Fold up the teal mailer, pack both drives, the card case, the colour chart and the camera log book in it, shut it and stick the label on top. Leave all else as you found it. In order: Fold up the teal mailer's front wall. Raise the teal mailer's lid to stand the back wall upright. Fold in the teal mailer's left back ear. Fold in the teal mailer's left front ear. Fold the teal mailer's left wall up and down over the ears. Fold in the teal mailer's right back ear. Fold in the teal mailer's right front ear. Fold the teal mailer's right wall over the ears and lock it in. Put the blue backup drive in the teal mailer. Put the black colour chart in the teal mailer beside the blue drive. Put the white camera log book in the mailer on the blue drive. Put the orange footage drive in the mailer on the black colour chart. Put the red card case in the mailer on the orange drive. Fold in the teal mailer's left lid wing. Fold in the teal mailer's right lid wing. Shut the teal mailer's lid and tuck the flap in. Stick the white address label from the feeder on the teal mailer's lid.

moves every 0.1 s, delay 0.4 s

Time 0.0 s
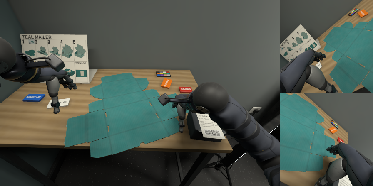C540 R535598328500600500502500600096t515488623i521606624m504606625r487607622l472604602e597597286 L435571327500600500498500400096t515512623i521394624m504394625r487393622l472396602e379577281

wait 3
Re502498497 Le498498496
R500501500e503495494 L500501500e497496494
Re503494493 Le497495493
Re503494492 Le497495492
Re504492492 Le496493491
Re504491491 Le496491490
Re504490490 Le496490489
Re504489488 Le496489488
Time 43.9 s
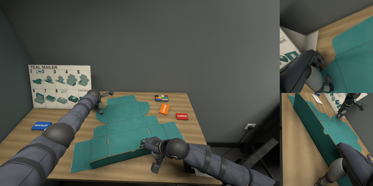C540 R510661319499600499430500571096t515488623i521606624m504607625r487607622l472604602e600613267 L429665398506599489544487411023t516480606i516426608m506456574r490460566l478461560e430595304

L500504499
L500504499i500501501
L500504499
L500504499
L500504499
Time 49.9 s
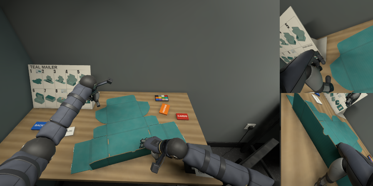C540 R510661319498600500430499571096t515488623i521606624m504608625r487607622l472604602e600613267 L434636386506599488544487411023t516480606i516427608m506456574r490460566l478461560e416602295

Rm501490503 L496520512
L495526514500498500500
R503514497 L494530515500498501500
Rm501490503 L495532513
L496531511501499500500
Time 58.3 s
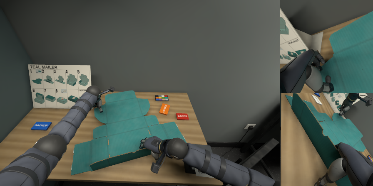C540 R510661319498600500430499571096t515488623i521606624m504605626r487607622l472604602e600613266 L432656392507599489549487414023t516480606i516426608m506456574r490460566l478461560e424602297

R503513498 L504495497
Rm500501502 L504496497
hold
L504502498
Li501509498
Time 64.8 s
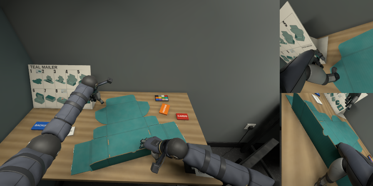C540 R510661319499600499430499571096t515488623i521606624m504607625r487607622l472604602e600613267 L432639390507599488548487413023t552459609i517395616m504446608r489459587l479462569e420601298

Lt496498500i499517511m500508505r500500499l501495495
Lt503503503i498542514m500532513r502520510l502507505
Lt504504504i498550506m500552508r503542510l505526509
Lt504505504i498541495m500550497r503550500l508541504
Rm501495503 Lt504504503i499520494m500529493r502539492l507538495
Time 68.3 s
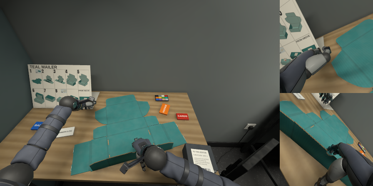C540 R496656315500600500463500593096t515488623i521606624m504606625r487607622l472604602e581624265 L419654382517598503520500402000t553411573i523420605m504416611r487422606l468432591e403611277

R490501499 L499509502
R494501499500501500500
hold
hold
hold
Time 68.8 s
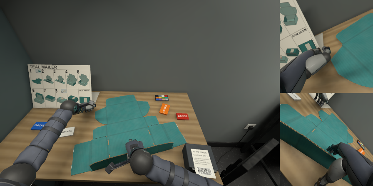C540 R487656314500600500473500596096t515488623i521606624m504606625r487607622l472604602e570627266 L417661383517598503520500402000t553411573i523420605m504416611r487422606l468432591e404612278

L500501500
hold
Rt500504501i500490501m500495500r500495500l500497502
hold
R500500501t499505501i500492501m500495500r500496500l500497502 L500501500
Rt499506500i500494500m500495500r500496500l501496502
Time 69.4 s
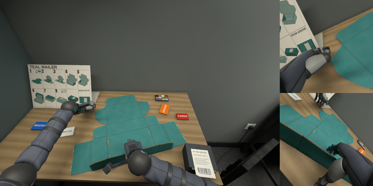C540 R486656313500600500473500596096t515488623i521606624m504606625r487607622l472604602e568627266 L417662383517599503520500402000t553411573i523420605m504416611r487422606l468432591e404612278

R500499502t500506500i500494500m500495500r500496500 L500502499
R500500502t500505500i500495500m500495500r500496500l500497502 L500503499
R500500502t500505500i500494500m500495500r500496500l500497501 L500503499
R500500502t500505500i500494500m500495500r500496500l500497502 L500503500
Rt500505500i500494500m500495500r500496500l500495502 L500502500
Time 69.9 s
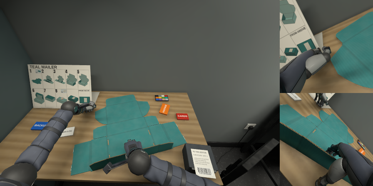C540 R486656314500600500473500596085t515496624i521593625m504599625r488600622l472600605e568627266 L417662383517598503520500402000t553411573i523420605m504416611r487422606l468432591e405612278

R499500501t500505500i500494500m500495500r500496500l500495502 L500502500
Rt500505500i500494500m500495500r500496500l500497501
Rt500505500i500495500m500495500r500495500l500493501
Rt500505500i500495500m500495500r500495500l500495500
Rt500505500i500495500m500495500r500495500l500498500
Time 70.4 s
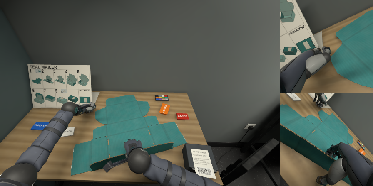C540 R486656315500600500473500596069t515503624i521584625m504591625r488594622l472593608e568627266 L417664383517598503520500402000t553411573i523420605m504416611r487422606l468432591e405613278

Rt500505500i500495500m500495500r500495500l499502499
Rt500504500i500495500m500495500r500495500l499503498
Rt500504500i500496500m500495500r500495500l499504498
Rt500504500i500496500m500495500r500495500l499504498 L500498498
Rt500504500i500496500m500495500r500495500l499508498
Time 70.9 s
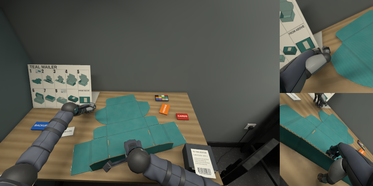C540 R486656315500600500473500596054t515511624i521576625m504583625r488587622l473582611e568627266 L417664383517598503520500402000t553411573i523420605m504416611r487422606l468432591e405613278

Rt500504500i500496500m500495500r500495500l499508498 L500498498
Rt500504500i500496500m500495500r500495500
Rt500504500i500496500m500495500r500495500 L500500500
Rt500504500i500496500m500495500r500495500
Rt500504500i500496500m500495500r500495500 L501500500
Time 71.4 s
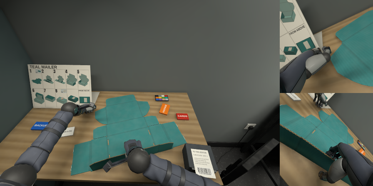C540 R486656315500600500473500596041t515517624i521569625m504576625r488579622l473586610e568627266 L417663383517599503520500402000t553411573i523420605m504416611r487422606l468432591e405613277

Rt500504500i500496500m500495500r500495500
Rt500504500i500496500m500495500r500495500
Rt500504500i500495500m500495500r500495500
Rt500504500i500495500m500495500r500495500
Rt500504500i500495500m500495500r500495500
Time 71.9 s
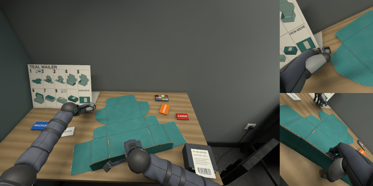C540 R486656315500600500473500596028t515522624i521563625m504568625r488571622l472590609e568627266 L417663382517598503520500402000t553411573i523420605m504416611r487422606l468432591e404613277

Rt500504500i500495500m500495500r500495500
Rt500504500i500495500m500495500r500495500
Rt500504500i500495500m500495500r500495500
Rt499504500m500495500r500494500
Rt499504500m500495500r500494500
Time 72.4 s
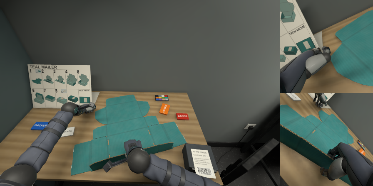C540 R486656315500600500473500596015t515528624i521556625m504560626r488563622l472590609e568627266 L417663382517598503520500402000t553411573i523420605m504416611r487422606l468432591e405613277

Rt500504500m500496500r500494500
Rt500505500r500495500
Rt500503500
Rt501509497i500493498m500497498r500494500
Rt502519492i499488495m500494497l500499500
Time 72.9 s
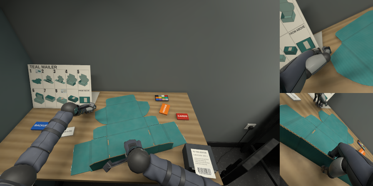C540 R486656315500600500473500596003t515534625i521551626m504552626r488555622l472590609e568627266 L417663382517598503520500402000t553411573i523420605m504416611r487422606l468432591e405613277

Rt503527487i498483492m500492495r500495498
Ri498485493m500493496r501494497l500499500
Rt503527488i498485493r501494497l500498501
hold
Rm501494497
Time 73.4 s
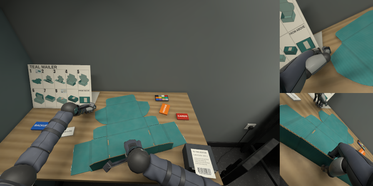C540 R486656315500600500473500596000t515536624i521549625m504550625r487549623l472589609e568627266 L417663382517598503520500402000t553411573i523420605m504416611r487422606l468432591e405613277

Rl501501500
hold
hold
R501499500
R501498500500501501500
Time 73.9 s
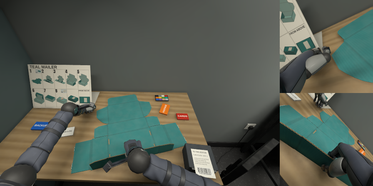C540 R486656315500600500473500596000t515537624i521549625m504549624r487548622l472587610e568627266 L417663382517598503520500402000t553411573i523420605m504416611r487422606l468432591e405613277

R501496500499501502500
R501494499499500503500
R502492500499500503500
R502491500499500504500
R502490500499500504500
R502491500499500504500
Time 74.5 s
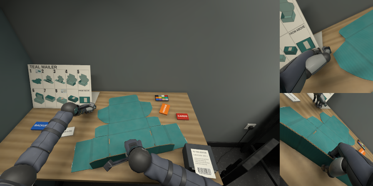C540 R486655315498600499473500596000t515537624i521549625m504549625r487548622l472588610e568627266 L417663382517598503520500402000t553411573i523420605m504416611r487422606l468432591e405613277

R502492501499501504500
R501494500499501503500
R501495500499500503500
R500496500t502527488i498483492m501495498
R500497500
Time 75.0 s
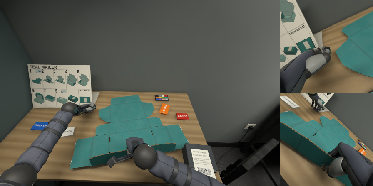C540 R487650315491600498473500596000t515537624i521550625m504549624r487547622l472588610e571627266 L417663382517598503520500402000t553411573i523420605m504416611r487422606l468432591e405613277

R500498500500500501500
hold
hold
R500499500 L502500501
R500498500500500501500 L503500502500501501500
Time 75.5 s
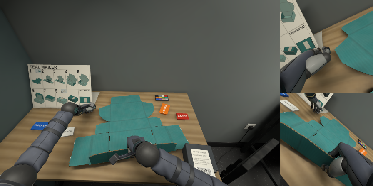C540 R487648315488599497473500596000t515537624i521550625m504549625r487547622l472588610e572627266 L417663382517598503520500402000t553411573i523420605m504416611r487422606l468432591e404613277

R500496501500500502500 L505500504500502502500
R501496501499501503500 L506500506500502503500
R501495501499501503500 L508500507499502504500
R502494501499500503500 L508500507499502504500
R501494501m500496498r501495497 L508500506500501504500
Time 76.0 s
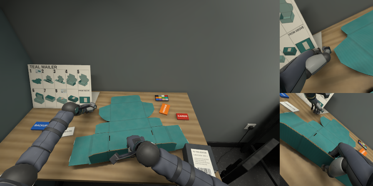C540 R487648315487599497473500596000t515537624i521550625m505549625r487547622l472588610e572627266 L418663383516599503519500402000t553411573i523420605m504416611r487422606l468432591e405613278

R501495501499500502500 L507501505500501503500
R500496500 L505500505500501503500
R500497500500500502500 L504500504500501502500
R500498500
hold
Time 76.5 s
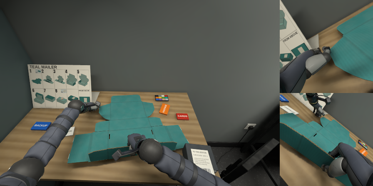C540 R487645316483598495473500596000t515537624i521550625m504549625r487547621l472588610e573626266 L422664386509600502516500401000t553411573i523420605m504416611r487422606l468432591e409612282

hold
L504500500
L508500501
L513499503
L515499504
L517499504
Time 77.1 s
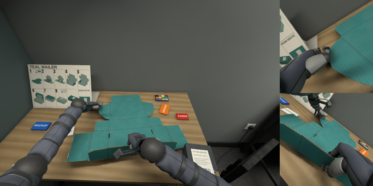C540 R487644316481598495473500596000t515537624i521550625m504549625r487547621l472588610e573626266 L423664388507600502515500401000t553411573i523420605m504416611r487422606l468432591e411611284

Rt501526488 L516500503
R500499500 L514500503
L510500503
L505500502
hold
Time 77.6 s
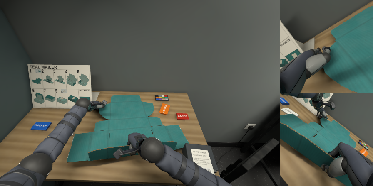C540 R487644316481598495473500596000t515537624i521550625m504549625r487547621l472588610e573626266 L430664389507600502515500401000t553411573i523420605m504416611r487422606l468432591e414611286

hold
hold
R499502500500501499500 L500499500
R499505500500501498500
R499508500501500497500 L499499500
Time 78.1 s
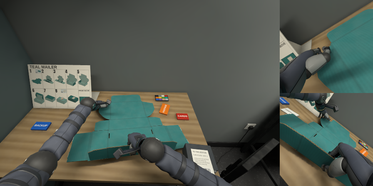C540 R487644316481598495473500596000t515537624i521550625m504549625r487547621l472588610e573626266 L434664391507600502515500401000t553411573i523420605m504416611r487422606l468432591e417611287

R499509500501500496500
R498510499501500496500 L500498500
R498512500502500495500
R498513500502500494500
R498513499502500494500
R498511499501500495500e497499503 L501499500
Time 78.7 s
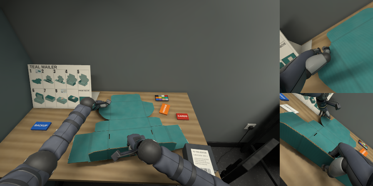C540 R487647316485599496473500596000t515537624i521550625m504549625r487547621l472588610e572627266 L434664391507600501515500401000t553411573i523419605m504416611r487422606l468432591e417611287

R498510499501500496500
R499507500501500497500
R499505500501500498500 L501499500
R499503500
R499501500500500499500
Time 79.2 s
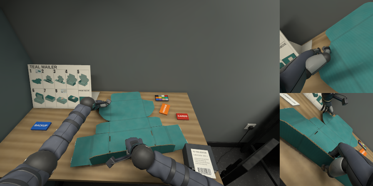C540 R486654316495600498473500596000t515537624i521550625m504549625r487547621l472588610e570627266 L434663391507600501515500401000t553411573i523419605m504416611r487422606l468432591e417611287

hold
Rt500526488i498482491
Rt500520492i499486494m500497499r501496498
R500501500t500507498i499495498m500499500r500499499l500501500
Rt500499500i499501500m500501500r500501500
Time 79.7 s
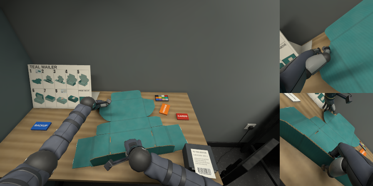C540 R486656316498600500473500596000t515537624i521550625m504549625r487547621l472588610e568627266 L434663391507600501515500401000t553411573i523419605m504416611r487422606l468432591e417611287

R500502499t499499500i498502500m500503500r500503500l500502499
R501502499t499498500i499504500m500504500r500504500l500503499
Rt500497500i500504500m500505500r500505500l501503499
R502501498499500499500t500487500i499516500m500514500r499516501l500509497
R503501497498500498500t500480500i500518500m500518500r499524501l499512494
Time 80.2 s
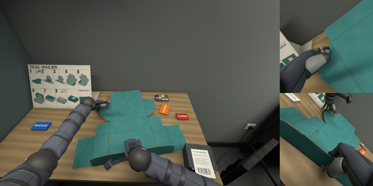C540 R486656316498600500473500596000t516535624i521551626m504550625r487548621l472588610e568627267 L434663391507600502515500401000t553411573i523419605m504416611r487422606l468432591e417611287

R503501496498500497500t500475500i500522500m500527500r498529501l500510495
R503502496498501496500t500474500i500528500m500527501r499529500
R503503495498501496500t500476500i500530500m500528500r500522501l501505497
R503503495498500496500t500480498i500527498m500525499r500520500l501503498
R503502496498500497500i500515498m500517499r501514499
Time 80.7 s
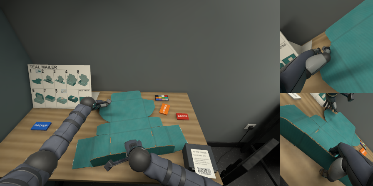C540 R487657315500600498473502596033t515520625i521568626m504567625r486568622l471598606e568627266 L434663391507600501515500401000t553411573i523419605m504416611r487422606l468432591e417611287

R503501497498501498500r502509498
R502501498499501498500r501506499l499504498
Rl499504498
hold
R500500500r500501500
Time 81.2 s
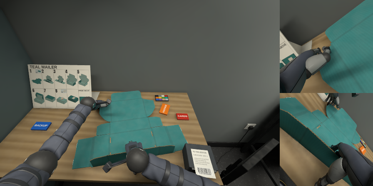C540 R489659313507600494474508596096t515488623i521606624m504605625r486602622l473601604e567627267 L434663391507600502515500401000t553411573i523419605m504416611r487422606l468432591e417611287

hold
R500501500
R500505499
R501509499
R501512499
R501514499 L500500500
R502513499
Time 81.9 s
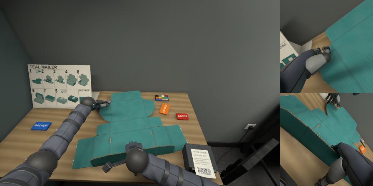C540 R489659312508599493475508596096t515488623i521606624m504606625r487607622l472604602e566627267 L434663391507600502515500401000t553411573i523419605m504416611r487422606l468432591e417611287

Rm501501502
R502512499
Rm501502503
R502511499m502502503
hold
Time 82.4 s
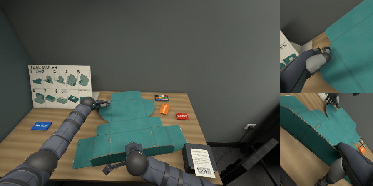C540 R488661313507600497475504597096t515487623i521606624m503606624r487607622l472604602e567628266 L434663391507600502515501401000t553411573i523419605m504416611r487422606l468432591e417611288

Rm502502502
Rm502503502
R502512499
hold
Rm502504501
L499497501
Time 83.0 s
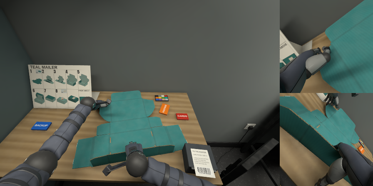C540 R488660313507600499475503597096t515487623i521606624m504605625r487607622l472604602e567628266 L434663391507600502515501401000t553411573i523419605m504416611r487422606l468432591e417611288

L499494501499500500500
Rm502504501 L499492501
R502511500m502504501 L499491501
Rm503505501 L499490500
L498489498
Rm502505501 L499486498
L499484497
